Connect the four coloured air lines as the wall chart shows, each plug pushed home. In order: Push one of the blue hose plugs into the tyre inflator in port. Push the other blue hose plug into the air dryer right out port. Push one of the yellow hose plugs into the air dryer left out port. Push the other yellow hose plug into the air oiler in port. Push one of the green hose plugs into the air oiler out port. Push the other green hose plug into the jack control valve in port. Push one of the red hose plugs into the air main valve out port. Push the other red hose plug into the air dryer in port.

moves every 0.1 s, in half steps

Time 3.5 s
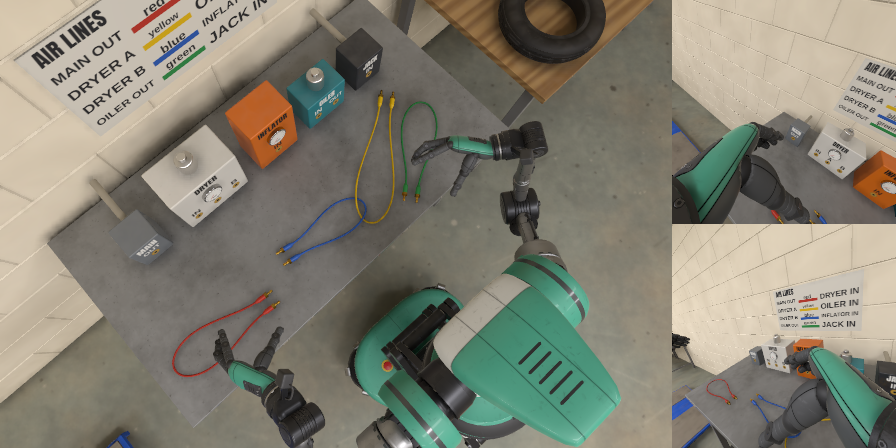C576 R562752339440559446422472556096t515488623i521606624m504606625r487607622l472604602e633812337 L461744248495562578600498508096t515512623i521394624m504394625r487393622l472396602e489779158

hold
R501494498e508492499 L501494498
R503480497e523476498 L503480497e499486502
R504462495502500501500e534454495 L504462495502500501500e500472503
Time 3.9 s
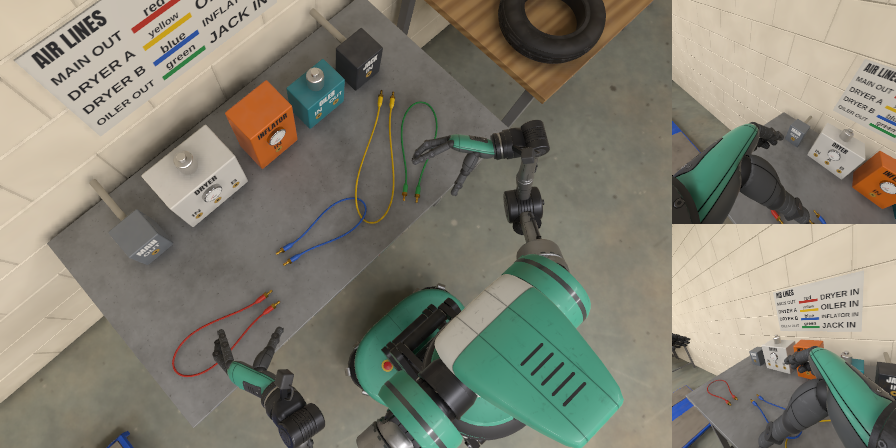C576 R562749339440559446422472556096t515488623i521606624m504606625r487607622l472604602e635810337 L461741248495562578600498508096t515512623i521394624m504394625r487393622l472396602e489778158

R504450495e535440493 L504448495e502456501
R503442497e531432495 L503442497e501444498
R500446500e525436495 L501446498e503444497
R499454502e519446493 L499454502e504452495
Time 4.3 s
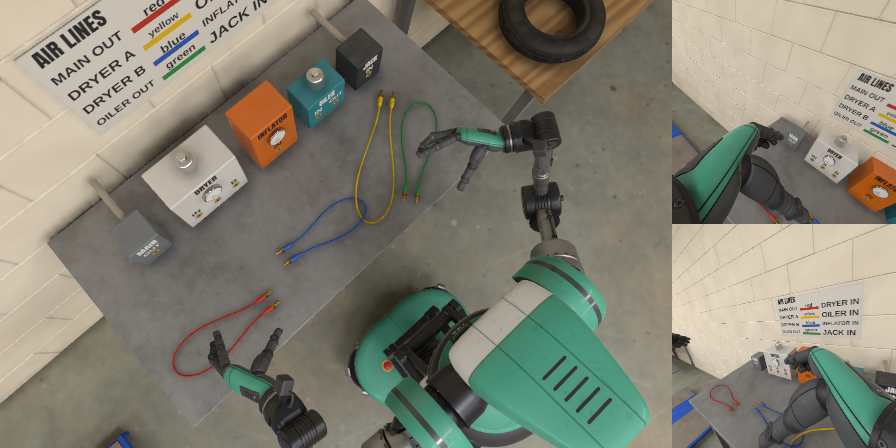C576 R563737338440559446422471556096t515488623i521606624m504606625r487607622l472604602e642796337 L462730247495562579600498508096t515512623i521394624m504394625r487393622l472396602e489767157

R499462502e516454490 L497462503e504458495
R499462502e515452492 L499460502e503458497
R499462502e515452492 L500462500e504460498
R500460500500500500500e515450492 L500460500e504458498
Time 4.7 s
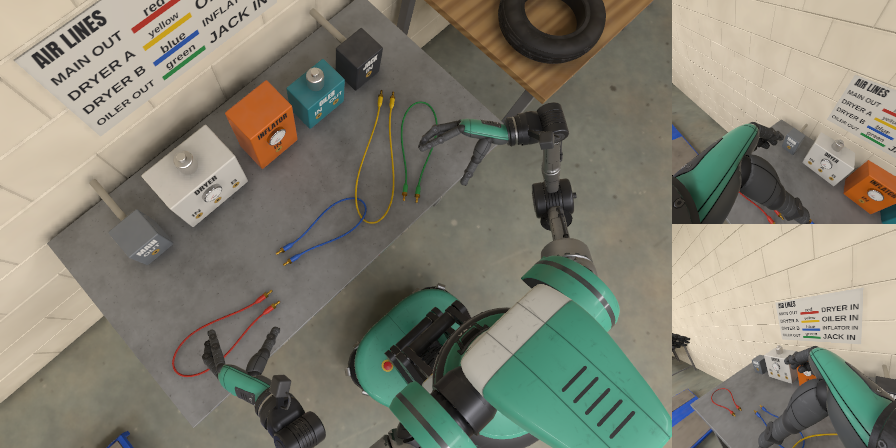C576 R562729339440559446422471556096t515488623i521606624m504606625r487607622l472604602e645786335 L461722248495562578600498508096t515512623i521394624m504394625r487393622l472396602e490758157

R499462502e518450492 L499462502e503460500
R499472502498500499500e520456489 L497470503e500470506
R497486503e519472490 L497488503498500499500e498490509
R499498502 Le496500510
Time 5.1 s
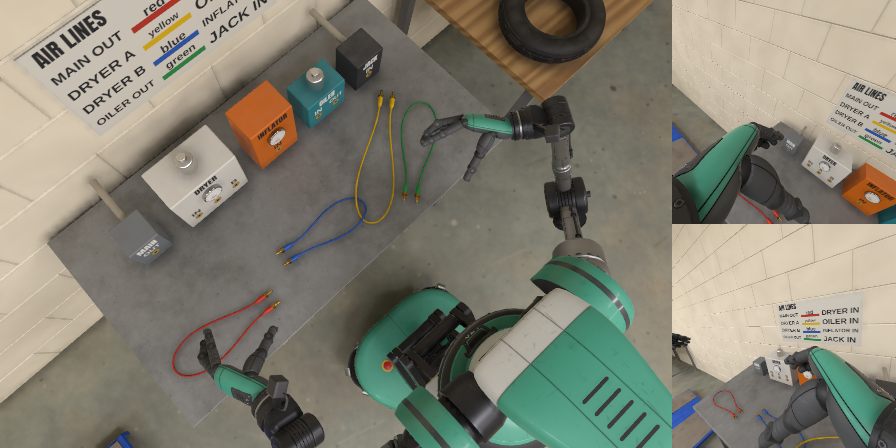C576 R562725339440559446422472556096t515488623i521606624m504606625r487607622l472604602e649777333 L461717248495562578600498508096t515512623i521394624m504394625r487393622l472396602e490752157

hold
hold
hold
hold
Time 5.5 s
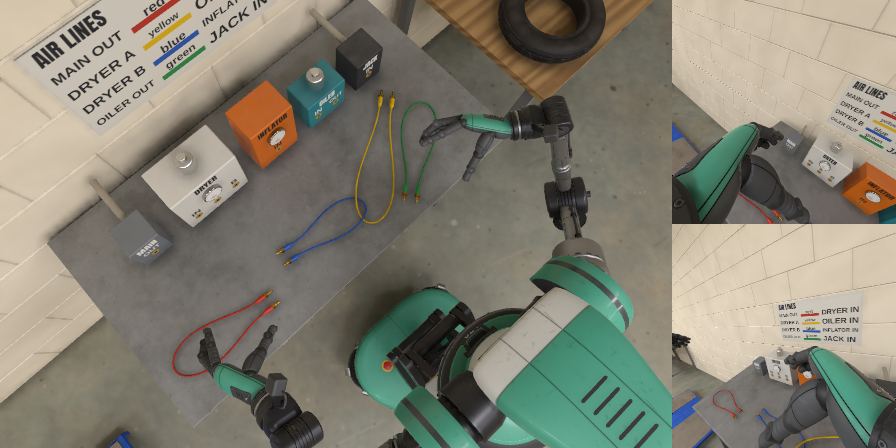C576 R562725339440559446422472556096t515488623i521606624m504606625r487607622l472604602e649778333 L461717248495562578600498508096t515512623i521394624m504394625r487393622l472396602e490753158

E500511
E500533
E499555
E499561
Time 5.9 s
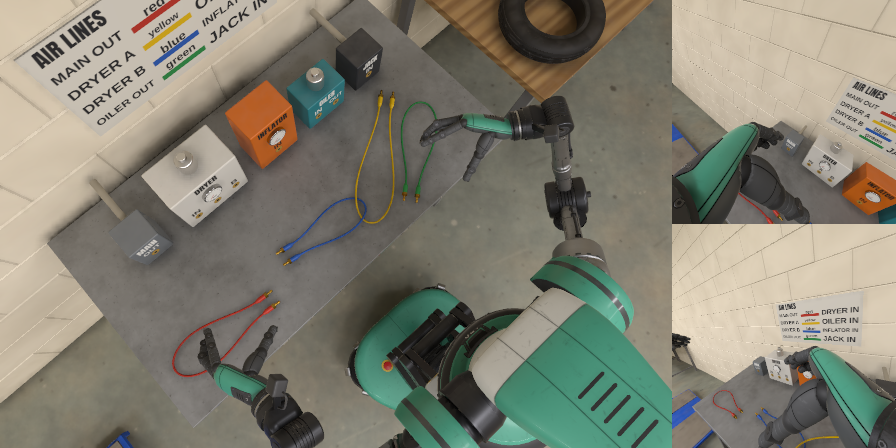C576 R562725339440559446422472556096t515488623i521606624m504606625r487607622l472604602e649778333 L461717248495562578600498508096t515512623i521394624m504394625r487393622l472396602e490753158

E499546
hold
hold
hold
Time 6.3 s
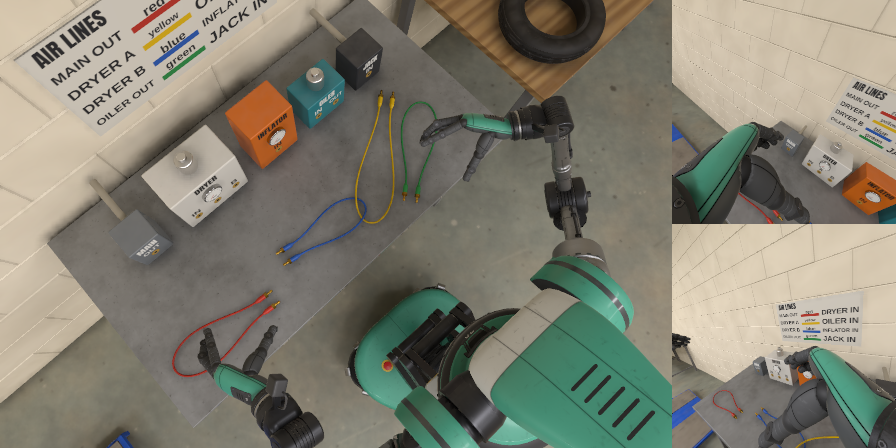C576 R562725339440559446422472556096t515488623i521606624m504606625r487607622l472604602e649778333 L461717248495562578600498508096t515512623i521394624m504394625r487393622l472396602e490753158

hold
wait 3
B504503500
B510508501
B518514502
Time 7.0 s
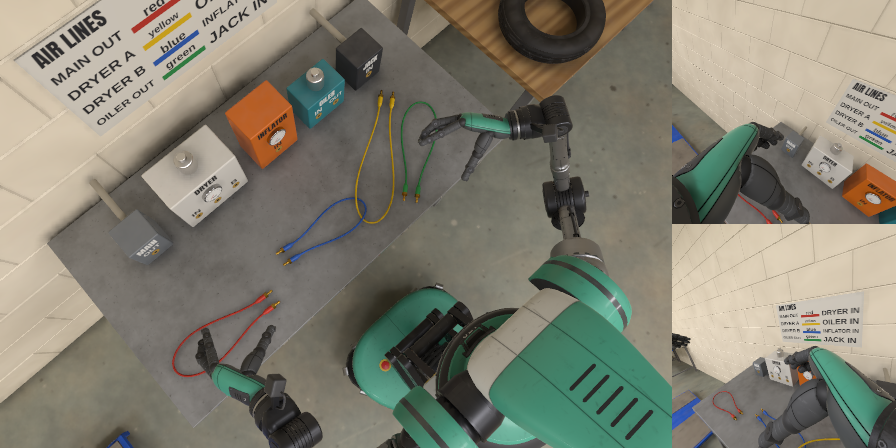C576 R560724339440558446422471556096t515488623i521606624m504606625r487607622l472604602e647778333 L459716248495562578600498508096t515512623i521394624m504394625r487393622l472396602e488753158

B525519503
B531524503
B535527503
B539530503
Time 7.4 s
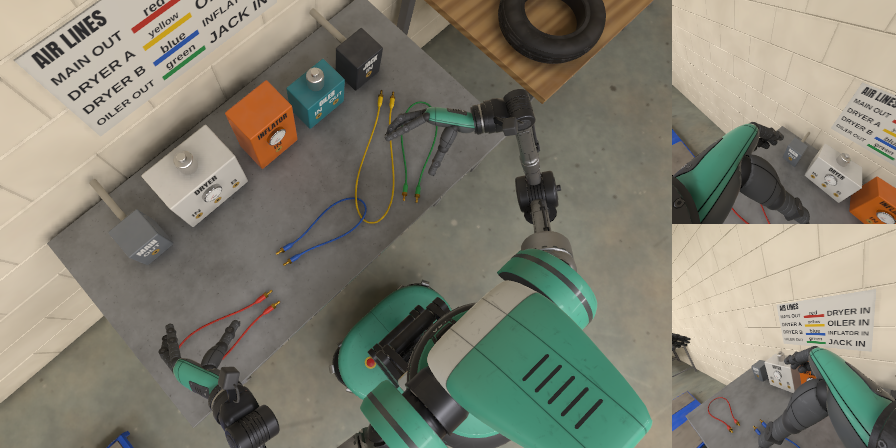C576 R541725342440559445421472555096t515488623i521606624m504606625r487607622l472604602e631778337 L441717251494562578600498509096t515512623i521394624m504394625r487393622l472396602e473753160

B542532504
R499500502 B543533504
B542532504
B540531504
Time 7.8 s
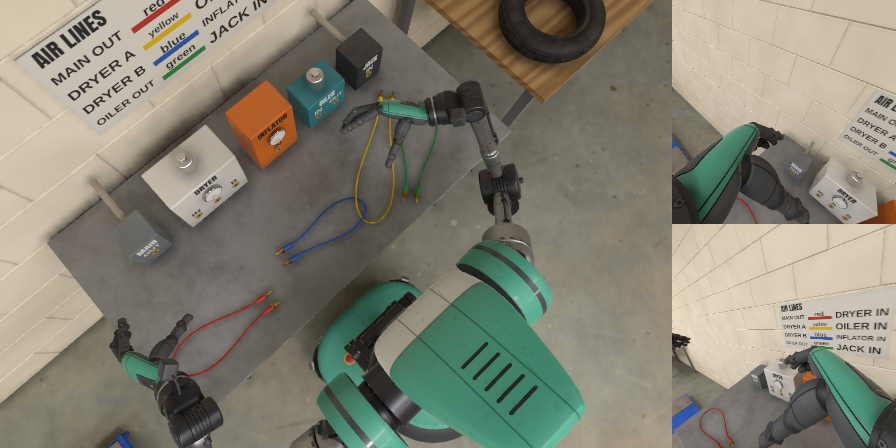C576 R518725346441559444421472554096t515488623i521606624m504606625r487607622l472604602e608778342 L419717254494562578599498510096t515512623i521394624m504394625r487393622l472396602e453753163

B537529504
B532525503
B526520502
B519514502
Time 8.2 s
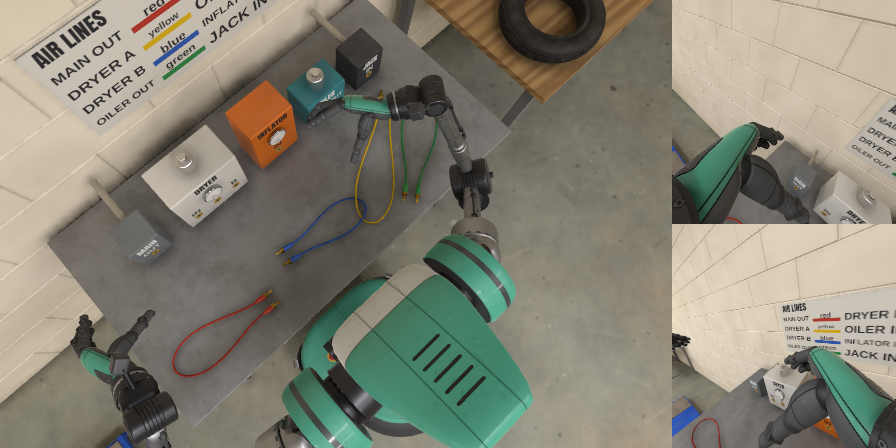C576 R501725349442559444420472553096t515488623i521606624m504606625r487607622l472604602e591778345 L403717255493562578599498511096t515512623i521394624m504394625r487393622l472396602e437753165

B512509501
hold
hold
hold
